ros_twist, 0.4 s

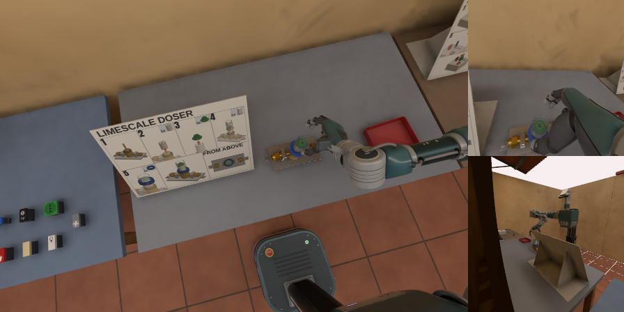R 508 -22 166, 22 37 -90, 86 -51 0, 74, tips 15 2 125, 23 92 126, 6 91 125, -10 40 66, -21 39 60. Base. Camera 329 243 832, 27 -6 -96, -25 -97 -1

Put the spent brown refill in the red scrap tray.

twist: {linear: {x: -0.057, y: -0.112, z: 0.005}, angular: {x: -0.25, y: 0.08, z: 0.49}}
gripper: {position: 0.070}
thumb: {thumb_x: 0.000, thumb_y: 0.009, thumb_z: 0.000}
index: {index_x: 0.000, index_y: -0.004, index_z: 0.000}
middle: {middle_x: 0.000, middle_y: -0.003, middle_z: 0.000}
ring: {ring_x: 0.000, ring_y: 0.000, ring_z: 0.000}
little: {little_x: -0.001, little_y: 0.000, little_z: -0.003}
cmd_vel: {linear: {x: 0.000, y: 0.000}, angular: {z: 0.000}}
